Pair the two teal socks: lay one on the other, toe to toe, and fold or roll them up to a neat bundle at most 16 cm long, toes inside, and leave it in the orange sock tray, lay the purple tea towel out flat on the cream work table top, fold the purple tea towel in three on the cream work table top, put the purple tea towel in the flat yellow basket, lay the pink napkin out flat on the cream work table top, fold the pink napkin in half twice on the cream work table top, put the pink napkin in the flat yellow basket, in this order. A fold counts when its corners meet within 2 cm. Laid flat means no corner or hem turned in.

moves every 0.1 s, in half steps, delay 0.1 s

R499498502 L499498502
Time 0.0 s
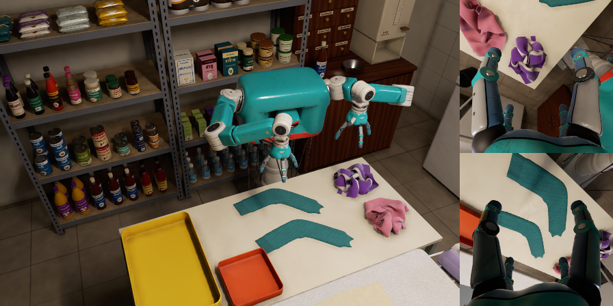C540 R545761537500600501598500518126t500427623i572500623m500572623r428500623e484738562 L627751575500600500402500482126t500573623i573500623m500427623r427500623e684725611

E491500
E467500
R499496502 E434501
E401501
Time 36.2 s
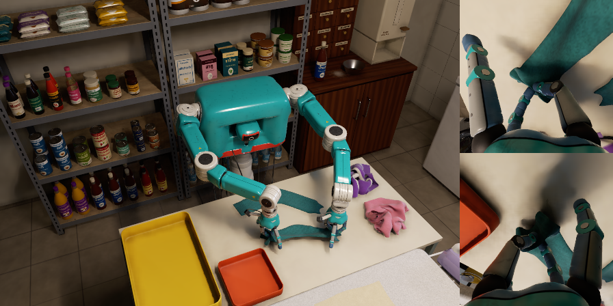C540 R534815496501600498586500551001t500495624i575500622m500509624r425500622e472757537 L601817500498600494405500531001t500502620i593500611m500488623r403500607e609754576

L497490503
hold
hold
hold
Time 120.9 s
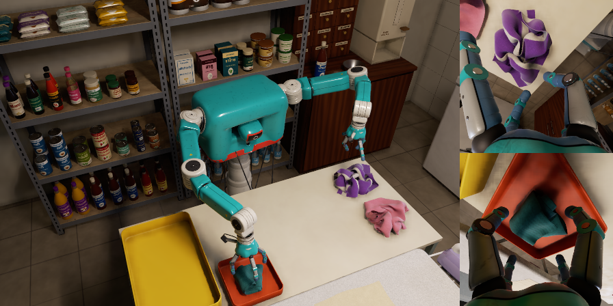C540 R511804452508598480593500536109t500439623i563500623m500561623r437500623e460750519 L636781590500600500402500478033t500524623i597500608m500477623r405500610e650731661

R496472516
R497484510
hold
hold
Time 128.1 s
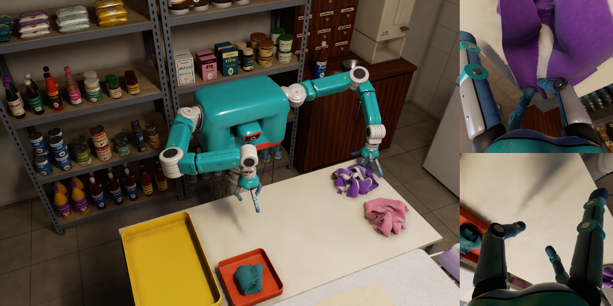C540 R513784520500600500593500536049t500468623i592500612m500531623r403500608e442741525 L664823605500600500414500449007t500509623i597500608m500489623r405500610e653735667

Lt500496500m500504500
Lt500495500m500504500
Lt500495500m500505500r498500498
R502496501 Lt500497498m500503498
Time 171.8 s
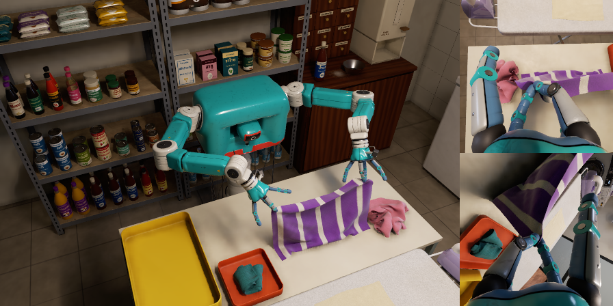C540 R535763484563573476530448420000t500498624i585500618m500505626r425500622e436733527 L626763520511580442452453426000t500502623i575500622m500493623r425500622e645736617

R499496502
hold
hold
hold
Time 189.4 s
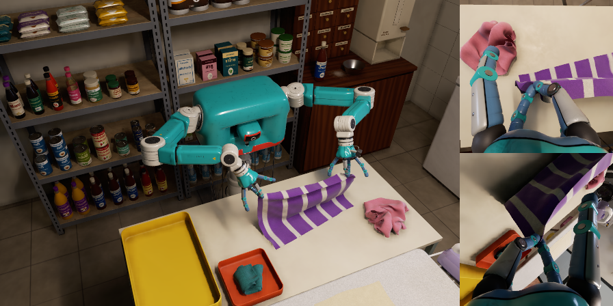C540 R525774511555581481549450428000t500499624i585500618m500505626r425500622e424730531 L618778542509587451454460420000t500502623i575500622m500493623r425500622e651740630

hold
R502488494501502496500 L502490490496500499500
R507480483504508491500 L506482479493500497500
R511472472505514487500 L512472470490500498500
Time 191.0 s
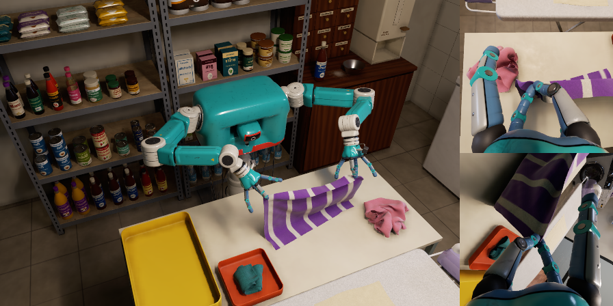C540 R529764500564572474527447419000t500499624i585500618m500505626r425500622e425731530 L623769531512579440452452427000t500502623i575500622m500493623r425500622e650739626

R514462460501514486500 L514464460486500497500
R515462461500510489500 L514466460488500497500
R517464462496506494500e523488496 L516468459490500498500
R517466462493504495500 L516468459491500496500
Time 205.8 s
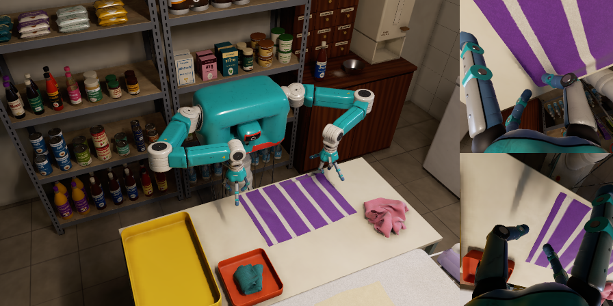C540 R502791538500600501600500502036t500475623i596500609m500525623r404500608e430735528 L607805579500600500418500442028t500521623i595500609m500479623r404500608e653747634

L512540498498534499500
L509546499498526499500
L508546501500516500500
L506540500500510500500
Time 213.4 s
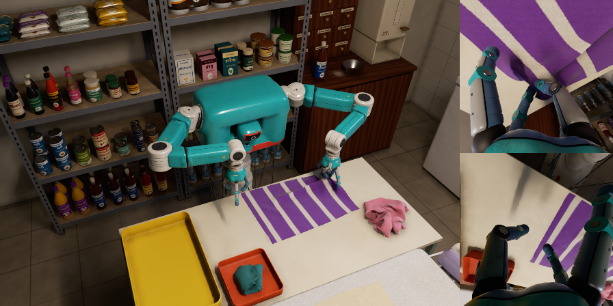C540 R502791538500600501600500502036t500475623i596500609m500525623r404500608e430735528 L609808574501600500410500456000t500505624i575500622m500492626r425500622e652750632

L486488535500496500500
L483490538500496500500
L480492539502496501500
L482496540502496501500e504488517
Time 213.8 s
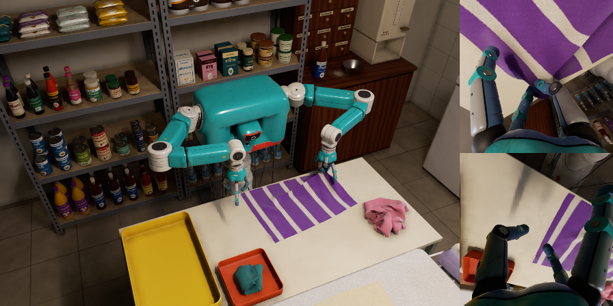C540 R502791538500600501600500502036t500475623i596500609m500525623r404500608e430735528 L606807582501600500411500454000t500505624i575500622m500492626r425500622e653748636

L485498537500494500500
L489500534
L489508532500496500500
L491514529500496500500
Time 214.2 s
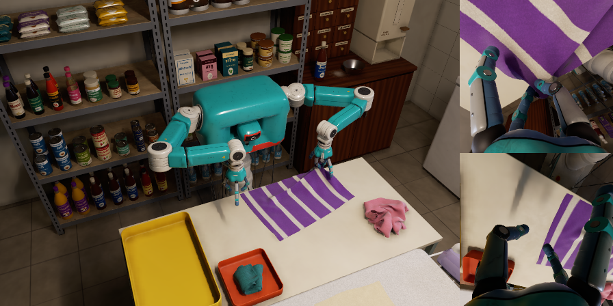C540 R502791538500600501600500502036t500475623i596500609m500525623r404500608e430735528 L603807589501600500413500451000t500505624i575500622m500492626r425500622e654747639

L494512521500496500500
L496508516
hold
L499500504
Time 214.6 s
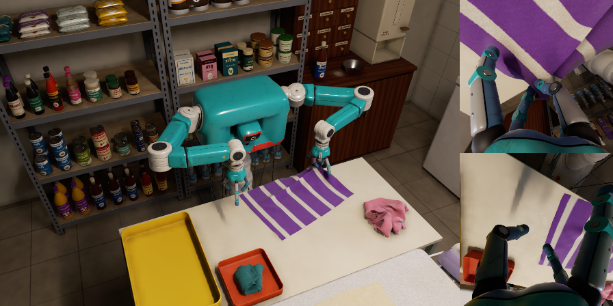C540 R502791538500600501600500502036t500475623i596500609m500525623r404500608e430735528 L601810594501600500414500449000t500505624i575500622m500492626r425500622e654748642

hold
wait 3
E505503
E527515
E558534
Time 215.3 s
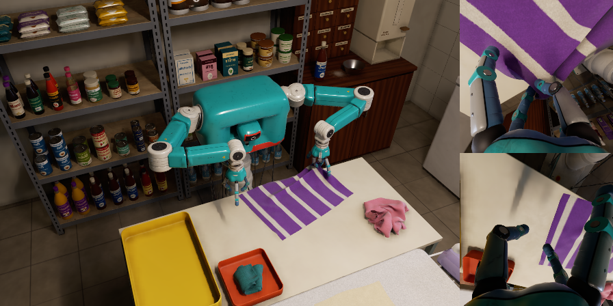C540 R502791538500600501600500502036t500475623i596500609m500525623r404500608e430735528 L601811594501600500414500449000t500505624i575500622m500492626r425500622e654748642

E586551
E599559
E590554
E562537
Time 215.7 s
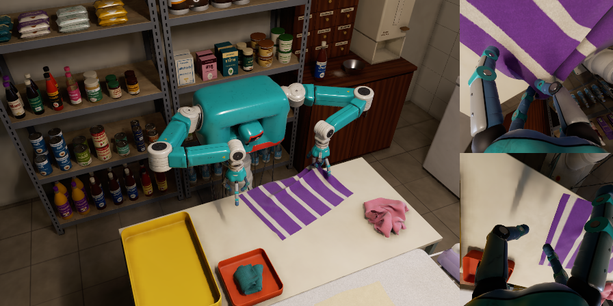C540 R502791538500600501600500502036t500475623i596500609m500525623r404500608e430735528 L601811594501600500414500449000t500505624i575500622m500492626r425500622e654748642

hold
hold
hold
hold
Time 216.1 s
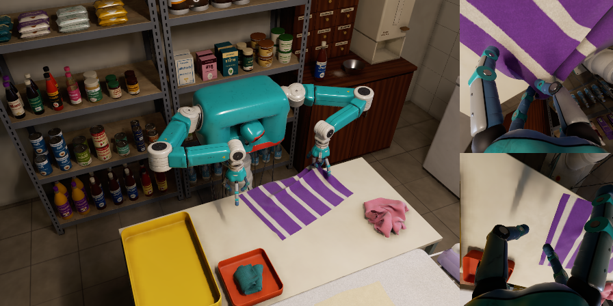C540 R502791538500600501600500502036t500475623i596500609m500525623r404500608e430735528 L601811594501600500414500449000t500505624i575500622m500492626r425500622e654748642

hold
hold
L499504511
L497512522
L498520527
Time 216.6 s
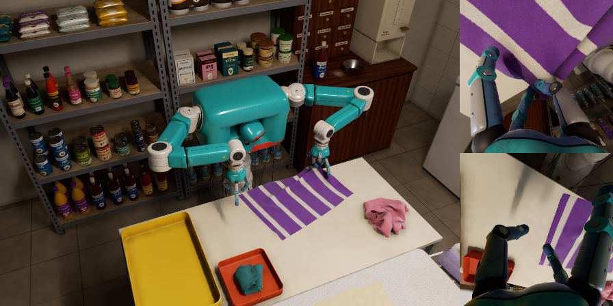C540 R502791538500600501600500502036t500475623i596500609m500525623r404500608e430735528 L601812596501600500414500449000t500505624i575500622m500492626r425500622e654748643

L499526521
L503530510
L506528501
L508524494
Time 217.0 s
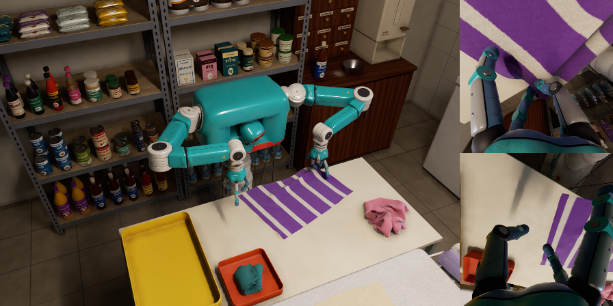C540 R502791538500600501600500502036t500475623i596500609m500525623r404500608e430735528 L602818598501600500414500449000t500505624i575500622m500492626r425500622e655750645

L508518491
L505508493
hold
hold
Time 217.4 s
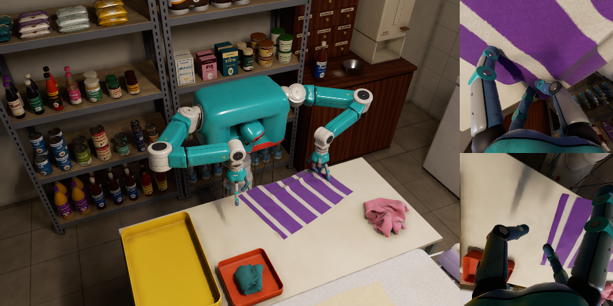C540 R502791538500600501600500502036t500475623i596500609m500525623r404500608e430735528 L603822597501600500414500449000t500505624i575500622m500492626r425500622e655753645

hold
R515498493500496500500
R532502485500490500500
R548504477500486500500
R559506471500484500500
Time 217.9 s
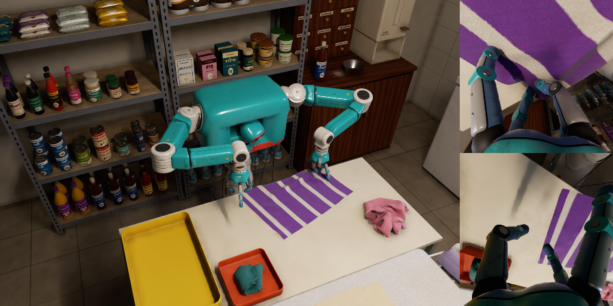C540 R506792535500600501600500507036t500475623i596500609m500525623r404500608e433736527 L603822597501600500414500449000t500505624i575500622m500492626r425500622e655753645

R563510470500482500500
R563514470499482498500
R563516470499480498500
R562518471499480498500
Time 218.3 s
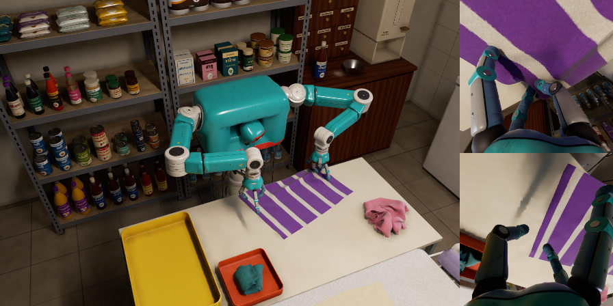C540 R520795528500600501598500520036t500475623i596500609m500525623r404500608e446739525 L603822597501600500414500449000t500505624i575500622m500492626r425500622e655753645

R557520472499482498500
R556522474499482498500
R553522476500480500500
R551522477500480500500
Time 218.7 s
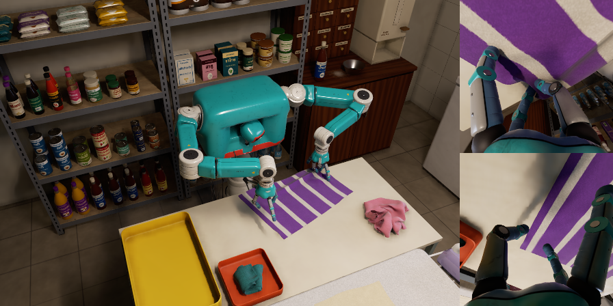C540 R533801522500600501594500534036t500475623i596500609m500525623r404500608e459743526 L603822597501600500414500449000t500505624i575500622m500492626r425500622e655753645

R548524480497482500500
R545524482497482500500
R542526485499482498500
R539528485499482498500
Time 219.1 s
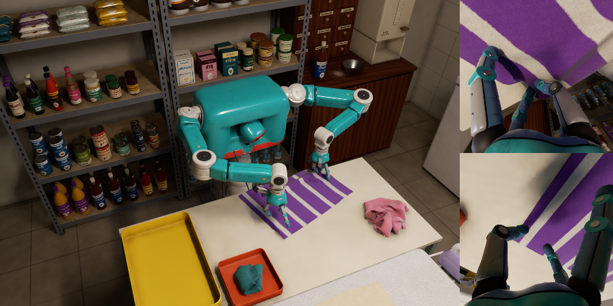C540 R544808517499600501587500549036t500475623i596500609m500525623r404500608e473749529 L603822597501600500414500449000t500505624i575500622m500492626r425500622e655753645

R536532484500486500500
R534534488500488500500
R530536489499490498500
R525536490499490498500
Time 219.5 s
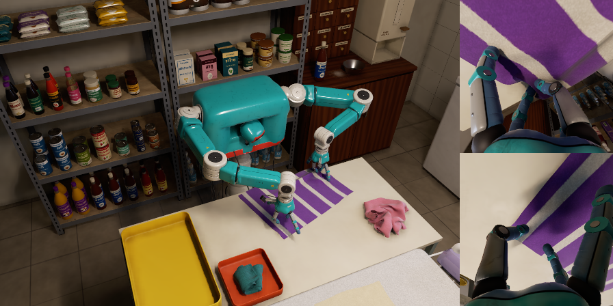C540 R551815514499600501582500557036t500475623i596500609m500525623r404500608e481752533 L603822597501600500414500449000t500505624i575500622m500492626r425500622e655753645

R518528493
R513518497500496500500
R506506498
R501500502
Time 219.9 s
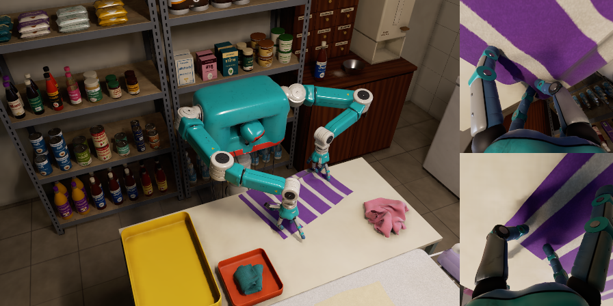C540 R555821512499600501580500560036t500475623i596500609m500525623r404500608e487757537 L603822597501600500414500449000t500505624i575500622m500492626r425500622e655753645

hold
R498496501
hold
R500500500 L500500500
R500504500 L500502500
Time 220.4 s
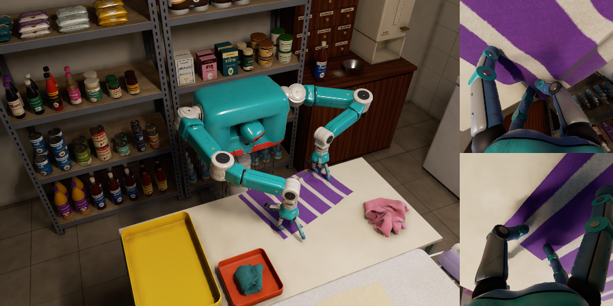C540 R554821512499600501580500560036t500475623i596500609m500525623r404500608e487757537 L603822597501600500414500449000t500505624i575500622m500492626r425500622e655753645

R498508501 L498502501
R500506503 L500502503
hold
hold
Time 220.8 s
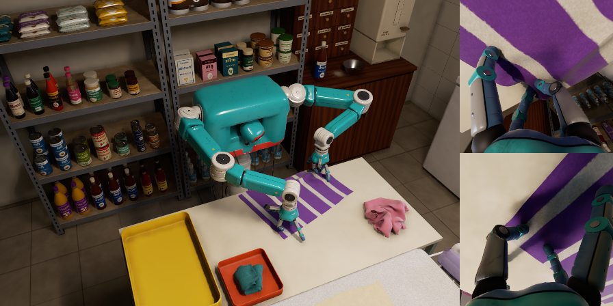C540 R554823512499600501580500560036t500475623i596500609m500525623r404500608e488758537 L603823596501600500414500449000t500505624i575500622m500492626r425500622e655754645

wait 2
Lt500487491i502500499m500522485r498500499
Lt500499496i509500496m500507492r490500495
Lt500513499i516500491m500490497r483500490
L498498501t500518500i515500491m500484498r485500490
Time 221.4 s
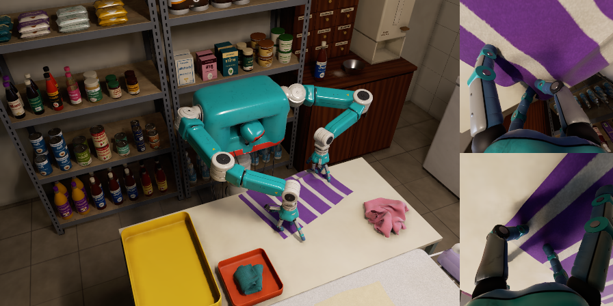C540 R555823512499600501580500560036t500475623i596500609m500525623r404500608e488758537 L603823597501600500414500449001t500506622i580500619m500492624r419500619e655754645

Lt500518501i511500492m500482500r488500491
Lt500509501i508500494m500489501
Lt500503500r495500495
Lm500499501r498500498
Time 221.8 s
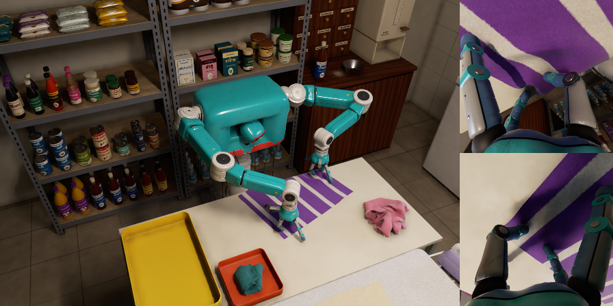C540 R555823512499600501580500560036t500475623i596500609m500525623r404500608e488758537 L603823596501600500414500449034t500524623i595500610m500476623r405500610e655754645

Lr498500498
Lr497500497
hold
hold
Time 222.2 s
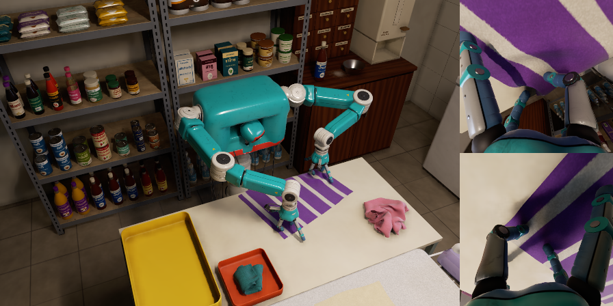C540 R555823512499600501580500560036t500475623i596500609m500525623r404500608e488758537 L603823596501600500414500449035t500524623i596500608m500476623r406500610e654754645

Lr498500498
hold
hold
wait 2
L500486503
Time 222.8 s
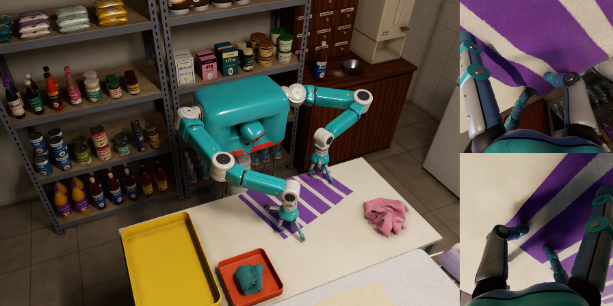C540 R555823512499600501580500560036t500475623i596500609m500525623r404500608e488758537 L603823596501600500414500449034t500524623i596500608m500476623r406500611e654754645

L501474502
L502464499
L503460498500498500500
L505464493
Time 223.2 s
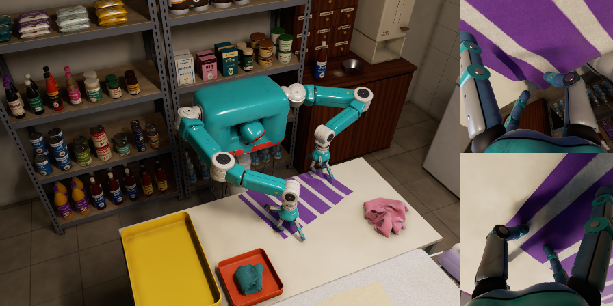C540 R555823512499600501580500560036t500475623i596500609m500525623r404500608e488758537 L603818596501600500414500449034t500524623i596500608m500476623r406500611e655751645

L510474490500498500500
L517480479500498500500
L523484471500496500500
L527486460500496500500
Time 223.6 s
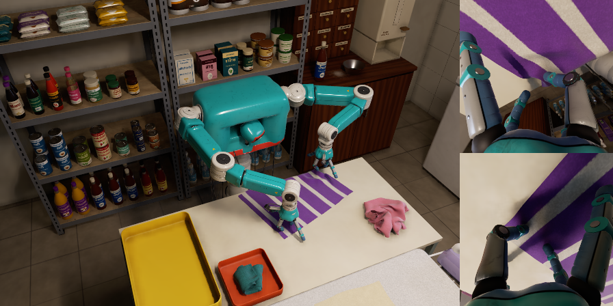C540 R555823512499600501580500560036t500475623i596500609m500525623r404500608e488758537 L606813593501600500415500447034t500524623i596500608m500476623r406500611e655748645

L532488454500496500500
L535488451e498494481
L537490450500496500500
L534492450
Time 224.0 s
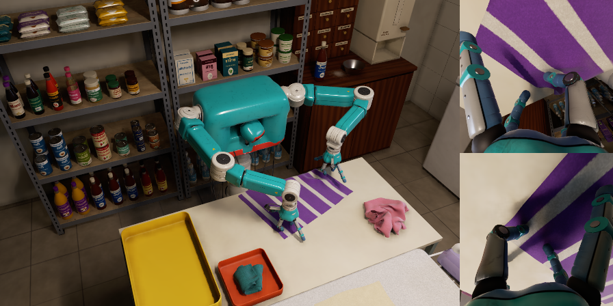C540 R555823512499600501580500560036t500475623i596500609m500525623r404500608e488758537 L614811582500600500416500445034t500524623i596500608m500476623r406500611e654748642

L532494454500496500500
L530496461
L526500469497496500500
L522510473
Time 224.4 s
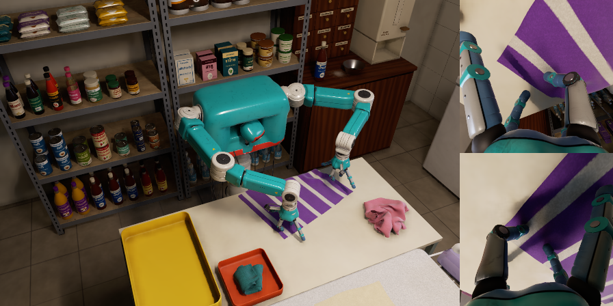C540 R555823512499600501580500560036t500475623i596500609m500525623r404500608e488758537 L621811572500600500418500442034t500524623i596500608m500476623r406500611e653749636

L517520474499496498500
L514530479
L510534484500496500500
L508528491
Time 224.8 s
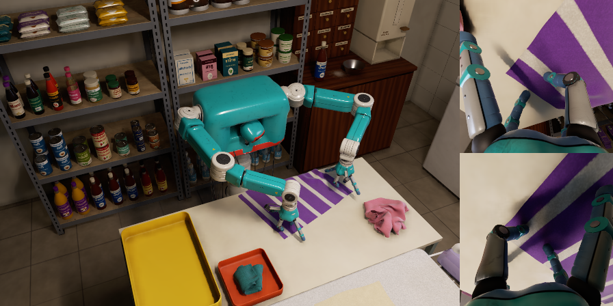C540 R555823512499600501580500560036t500475623i596500609m500525623r404500608e488758537 L625818567500600500420500440034t500524623i596500608m500476623r406500611e652753633

L505520493
L502510496
R498498501
hold
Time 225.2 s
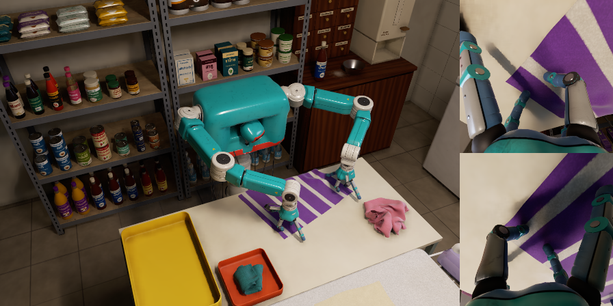C540 R555823512499600501580500560036t500475623i596500609m500525623r404500608e488758537 L625821565500600500420500440034t500524623i596500608m500476623r406500611e652755632

L500496503
hold
L500502503
L501508502
R498498501 L500512500
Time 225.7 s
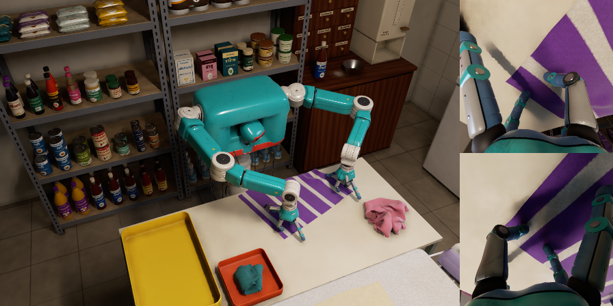C540 R554823512499600501580500560036t500475623i596500609m500525623r404500608e488758537 L626822566500600500420500440034t500524623i596500608m500476623r406500611e652755632

R500500500 L498510501
L497506502
hold
hold
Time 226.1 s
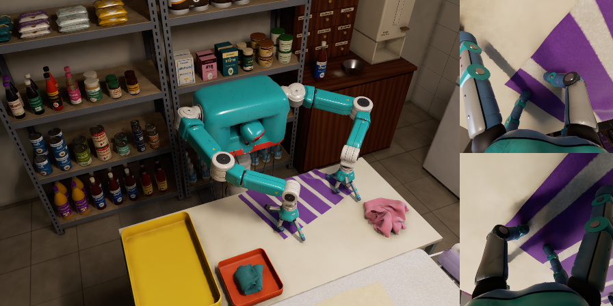C540 R554823512499600501580500560036t500476623i596500609m500525623r404500608e488758537 L626823566501600500420500440034t500524623i596500608m500477623r406500611e652756632

R496498498 L499500496500502500500
R492498496500502500500 L497500487500504500500
R488498492500506500500 L498500478500506500500
R487498490500508500500 L498500471500506500500
R486498488500508500500 L498500468498506501500
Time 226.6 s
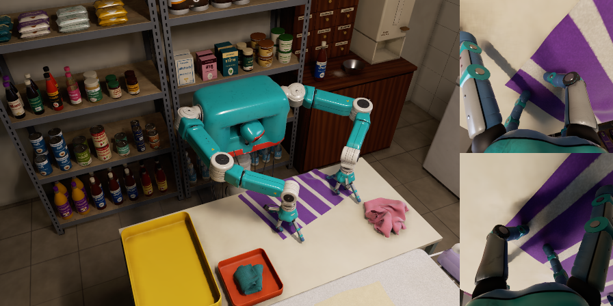C540 R553823511500600501581500559035t500476623i596500609m500525623r404500608e487758536 L625823563501600500419501442033t500524623i596500608m500477623r406500611e651757629

R486498488500508500500t500499501 L498500468498508501500
R483498488498508501500 L499500470500508500500m500498501
R484498490498508501500 L499500470500508500500
R487498490500506500500 L498500468500510500500
